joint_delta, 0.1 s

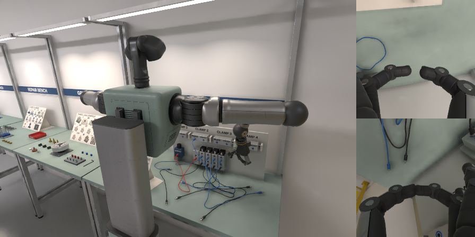R joints 89 74 -110 125 -62 -26 84, 448 -359 189, 29 -4 -96, 61 78 15, 0, tips 0 -7 129, 23 79 145, 0 5 129, -23 76 146. L joints 83 75 -96 106 -75 -6 11, 460 431 201, 6 -2 -100, 33 94 0, 11, tips 0 15 129, 23 -103 129, 0 -14 130, -23 -103 129. Torso joints 923. Base. Camera -587 -534 793, 83 47 -31, 48 -87 -5

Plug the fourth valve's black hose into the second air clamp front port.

R484490494483508493505500t500495498i500514491m500504499r500517490 L500500500499500500500501t500500500i500500500m500500500r500500500 B500500500
